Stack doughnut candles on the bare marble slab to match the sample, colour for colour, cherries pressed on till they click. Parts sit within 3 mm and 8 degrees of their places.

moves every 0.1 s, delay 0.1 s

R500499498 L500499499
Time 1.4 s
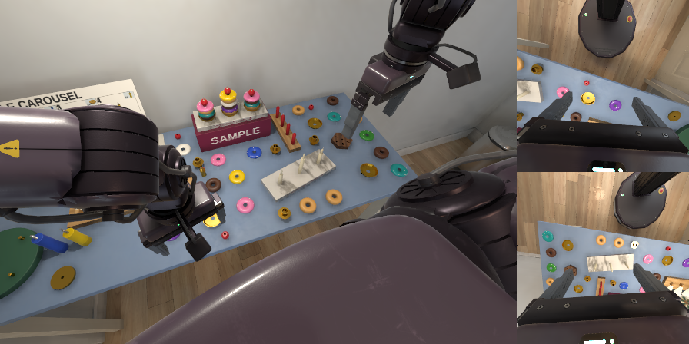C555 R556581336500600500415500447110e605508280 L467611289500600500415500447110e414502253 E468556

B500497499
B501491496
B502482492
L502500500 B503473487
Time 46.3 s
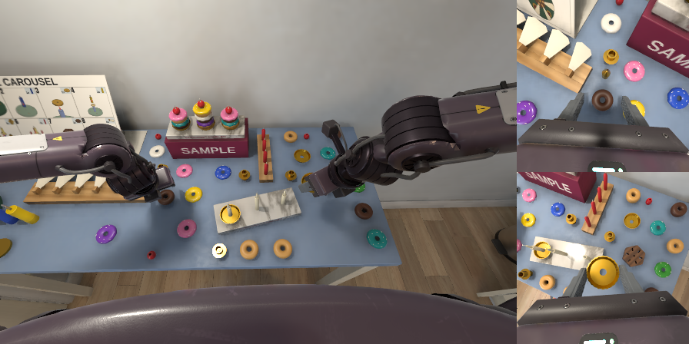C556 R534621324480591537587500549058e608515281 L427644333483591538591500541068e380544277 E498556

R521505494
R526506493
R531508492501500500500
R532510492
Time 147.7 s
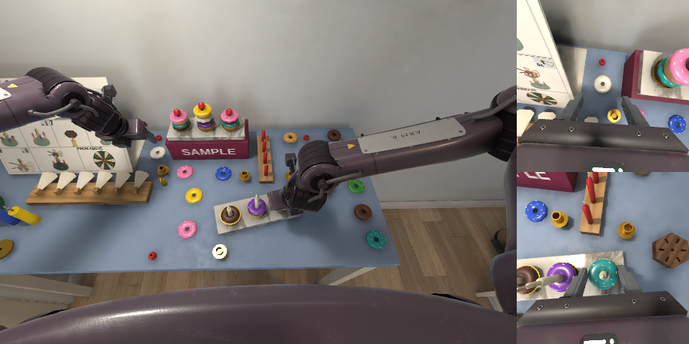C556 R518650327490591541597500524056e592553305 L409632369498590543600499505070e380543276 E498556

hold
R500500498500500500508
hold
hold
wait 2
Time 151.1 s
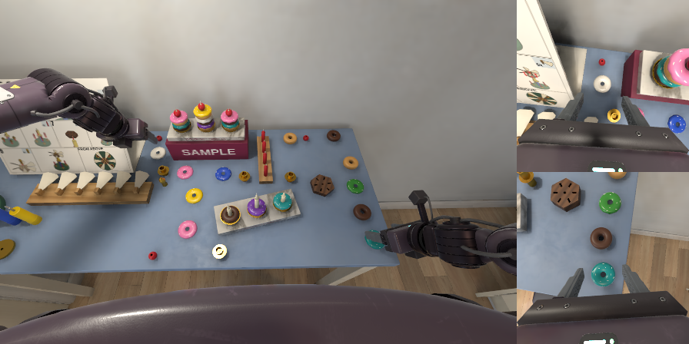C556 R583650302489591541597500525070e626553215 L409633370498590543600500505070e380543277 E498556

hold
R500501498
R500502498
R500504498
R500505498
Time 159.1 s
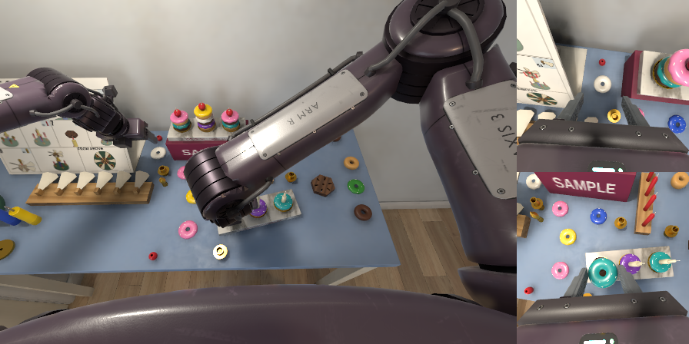C556 R481632315490591541597499525055e547532312 L409633369498590543600499505070e381543276 E498556

R496501504
hold
hold
hold
hold
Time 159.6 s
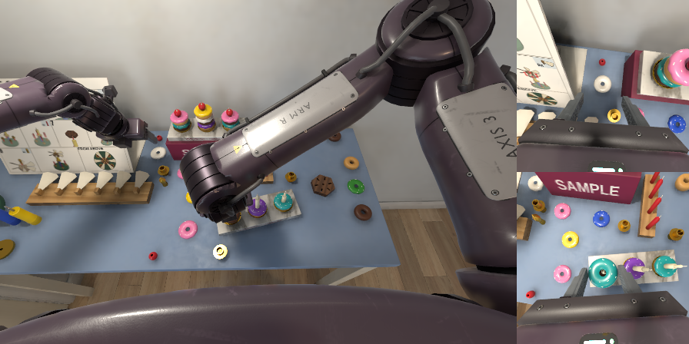C556 R479633317490591541597500525055e545533312 L409633369498590543600499505070e380543276 E498556

hold
hold
R502499499
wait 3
R501502499
R501504500
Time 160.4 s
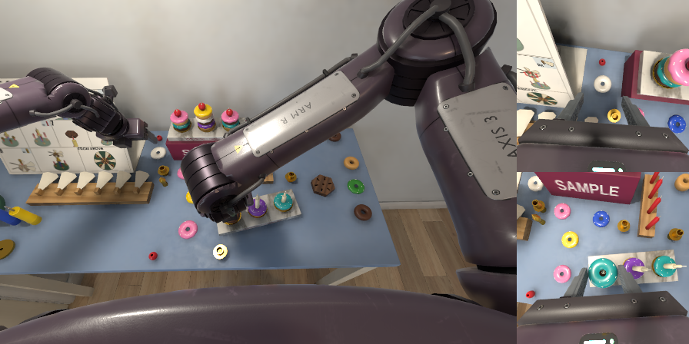C556 R480633317490591541597500525055e545533312 L409633369498590543600499505070e380543276 E498556

R501507500
R501510499
R501512499
R502512499
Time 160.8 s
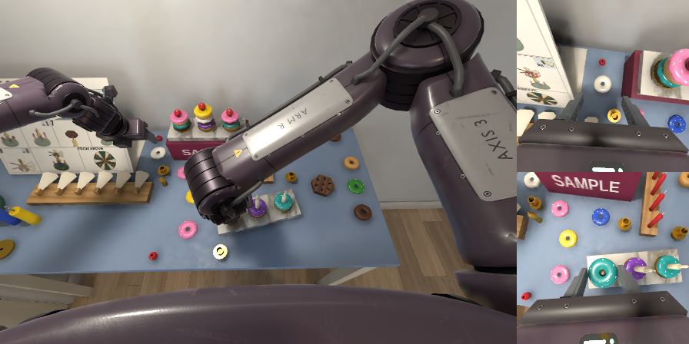C556 R480637317490591541597500525055e545535312 L409633369498590543600499505070e380543276 E498556

R501511498
R501508498
R501503499
hold
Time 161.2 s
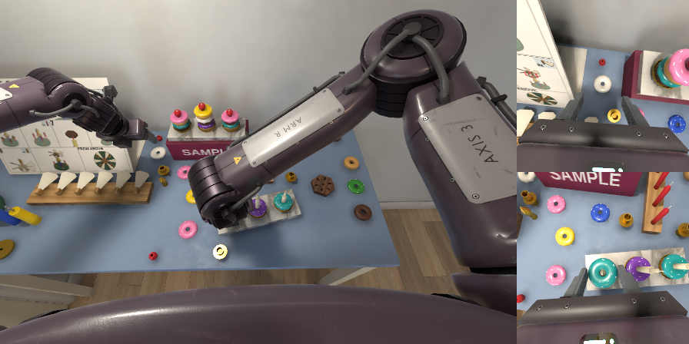C556 R480642317490591541597500525055e544538313 L409633369498590543600499505070e380543276 E498556

hold
R501500499
R501501499
R501502499
R501502498
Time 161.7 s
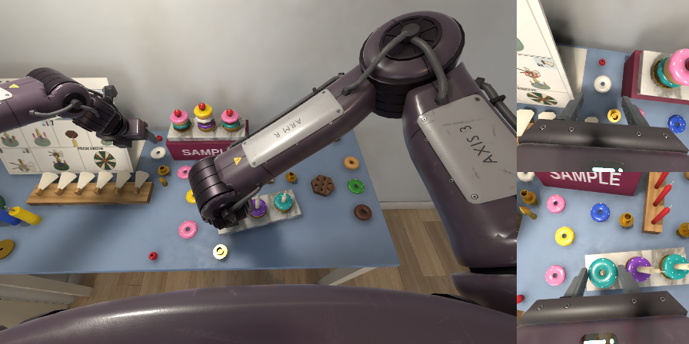C556 R480642317490591541597500525055e544538313 L409633369498590543600499505070e380543276 E498556

R501503498
R501503499
R501503500
R501504499
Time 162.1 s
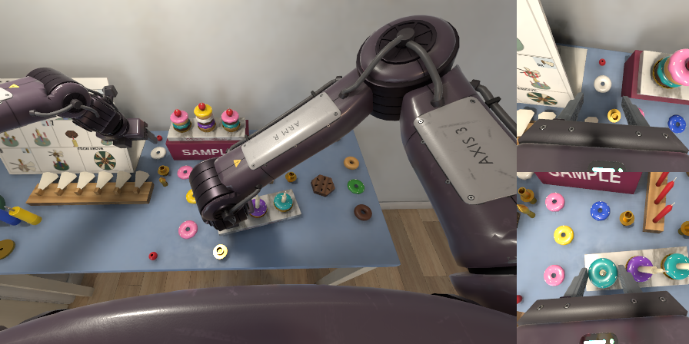C556 R480644317490591541597500525055e543539313 L409633369498590543600499505070e380543276 E498556

R501505499
R501504499
R501504499
R501504499
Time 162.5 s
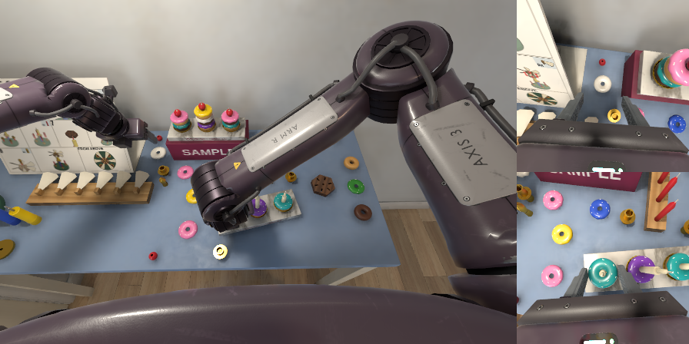C556 R480646317490591541597500525055e543541313 L409633369498590543600499505070e380543276 E498556

R501504499
R501504499
R501504499
R501504499
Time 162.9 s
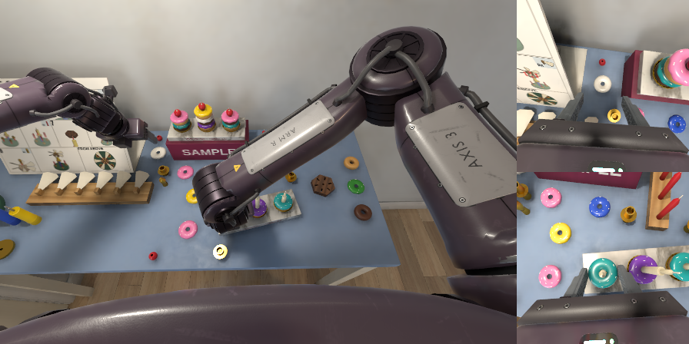C556 R480648317490591541597500525055e542542313 L409633369498590543600499505070e380543276 E498556

R501503499
R501502498
R501502498
Re498500500
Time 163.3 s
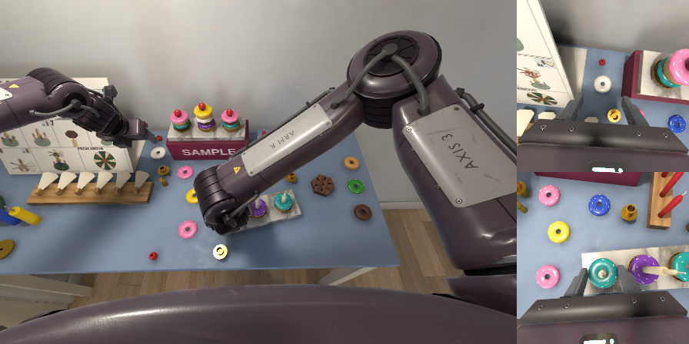C556 R480650317490591541597500525055e542543313 L409633369498590543600499505070e380543276 E498556

R501501499
R501501499
R502501499
R502501499
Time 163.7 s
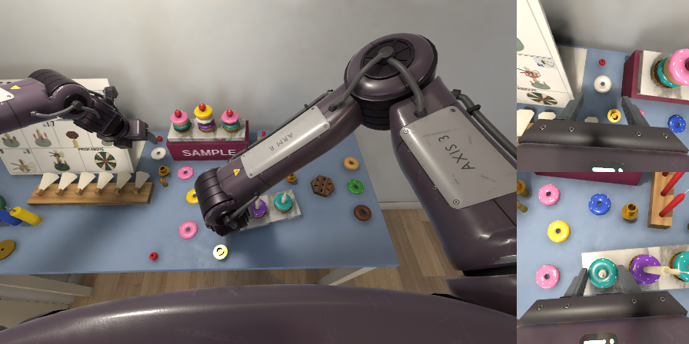C556 R480651317490591541597500525055e542544313 L409633369498590543600499505070e381543276 E498556

R501499499500500500500
hold
hold
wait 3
R502500499500500500509
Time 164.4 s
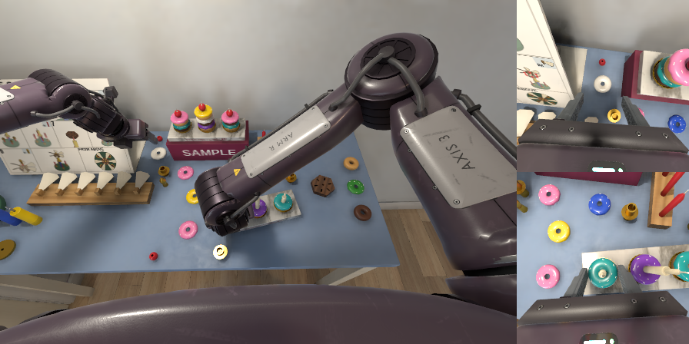C556 R480651317490591541597500525055e542544313 L409633369498590543600499505070e381543276 E498556

hold
hold
hold
hold
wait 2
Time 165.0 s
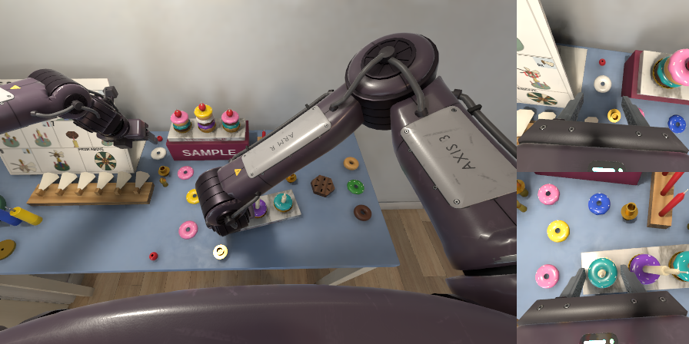C556 R480651317490591541597500525064e542544313 L409633369498590543600499505070e381543276 E498556

R501497499
R501495498
R501491495
R502487493
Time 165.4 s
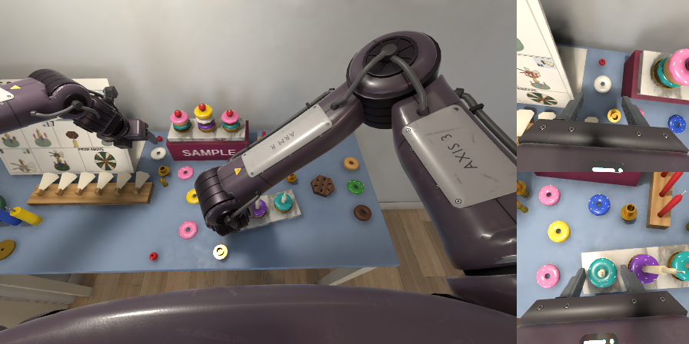C556 R480650317490591541597500525064e542543313 L409633369498590543600499505070e381543276 E498556

R505481491
R509477489
R518476488
R529477488
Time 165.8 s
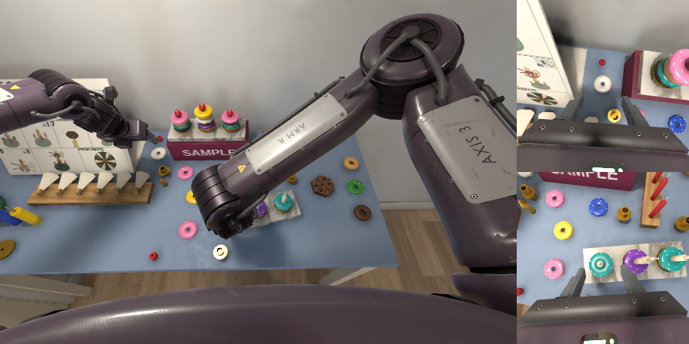C556 R483641313489591541597500525064e544539313 L409633369498590543600499505070e381543276 E498556

R537484491
R542492494
R545499496e540493497
R545503497e542495495
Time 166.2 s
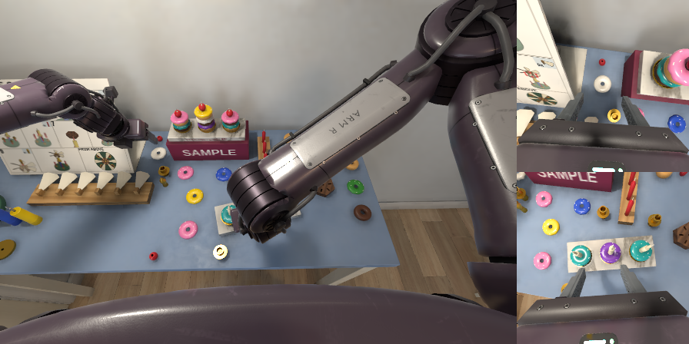C556 R499635309489590541597500525064e558533313 L409633369498590543600499505070e380543276 E498556

R545504499
R546505501500500500504
R546506503e564511480
R545507505e575525469
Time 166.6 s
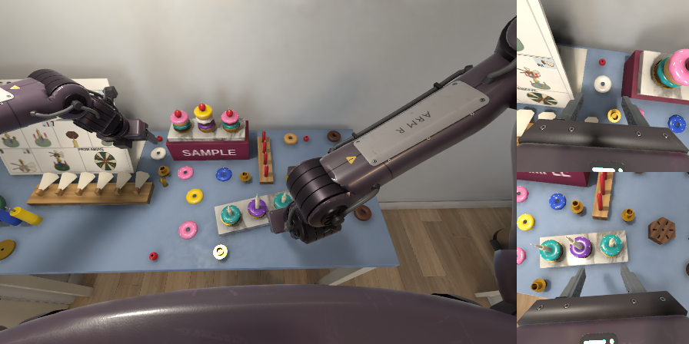C556 R519637310489590541597500525064e579532309 L409633369498590543600499505070e380543276 E498556

R544508507e578535457
R544508508e573536443
R544506508e561528435
R545505509e549521432
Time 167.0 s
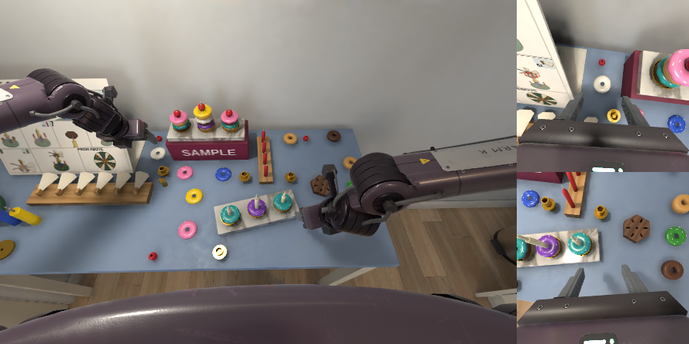C556 R537640313489591541597500525068e611544290 L409633369498591542600500505070e380543276 E498556

R545505509e535513434 Le501498504
R545507508
R544508508
R543508508
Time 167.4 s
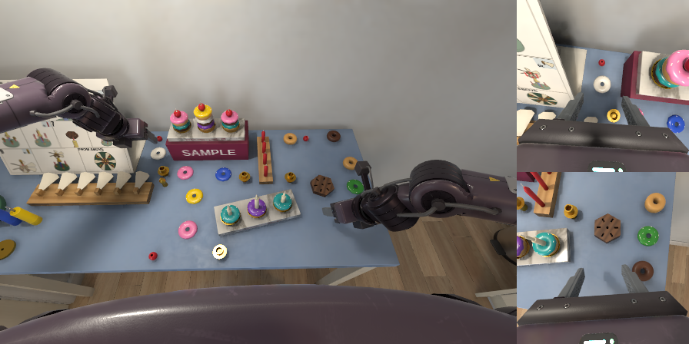C556 R557644317489591541597500525068e627551261 L409633370498590543600499505070e380543277 E498556

R538506508
R532505507
R526504505
R521503503
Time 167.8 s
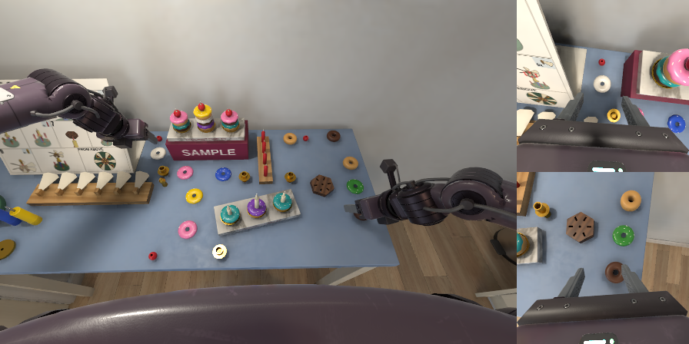C556 R573647321489591541597500525068e630553244 L409633370498590543600500505070e380543277 E498556

R515502501
R509500500
R505499500
hold
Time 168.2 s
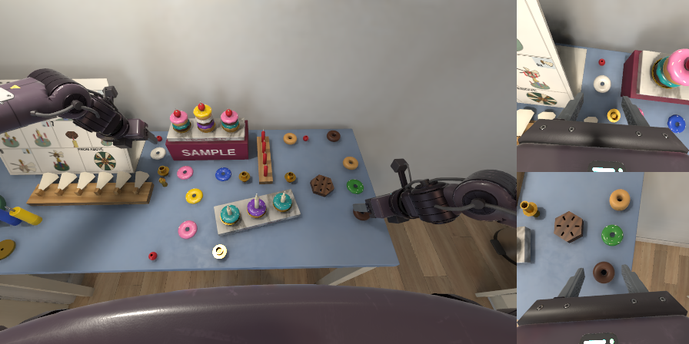C556 R579647322489591541597500525068e630553240 L409633370498590543600500505070e380543277 E498556

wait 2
R500500499
hold
R500501499
R499503499
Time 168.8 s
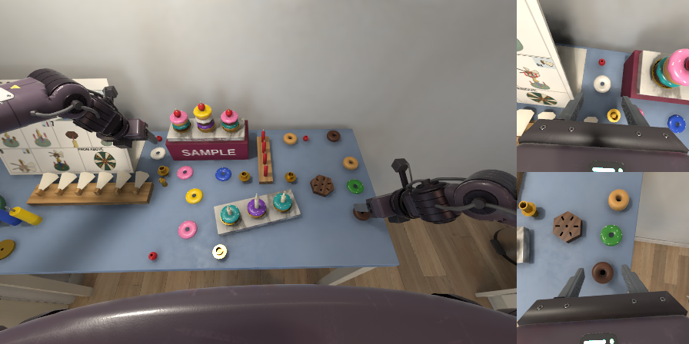C556 R579648322489591541597500525068e630553239 L409633370498590543600500505070e380543277 E498556

R499506498
R499508498
R500511498
R500513498
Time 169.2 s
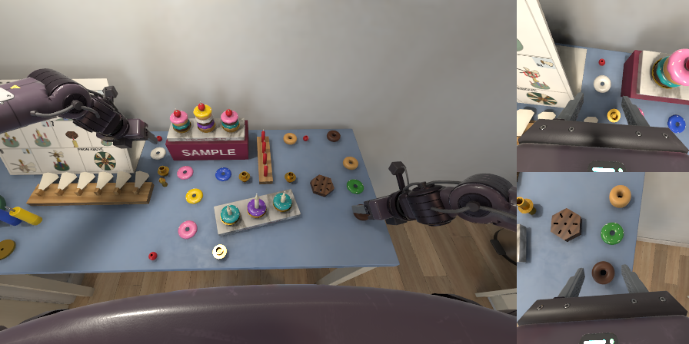C556 R579651322489591541597500525068e630553241 L409633370498590543600500505070e380543277 E498556

R499514498
R498514497
R500512498
R500509499
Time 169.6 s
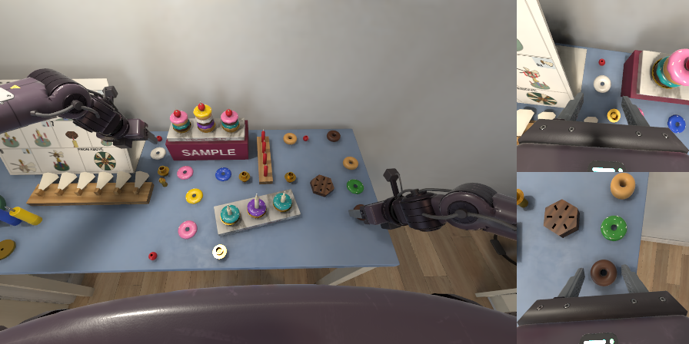C556 R578657321489591541597500525068e630553244 L409633370498590543600500505070e380543277 E498556

R500506498
R500503499
hold
hold
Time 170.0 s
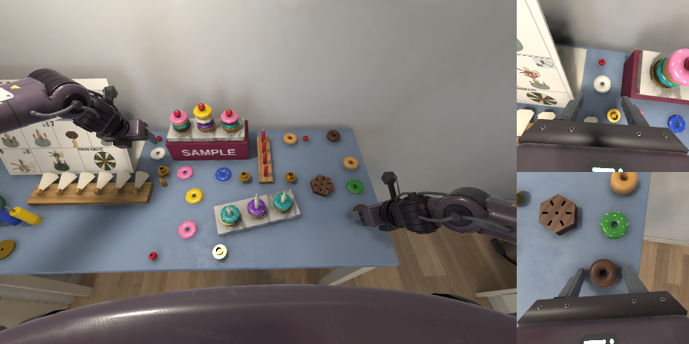C556 R578660321489591541597500525068e630554246 L409633369498590543600500505070e380543277 E498556

R500499499500500499496
hold
hold
hold
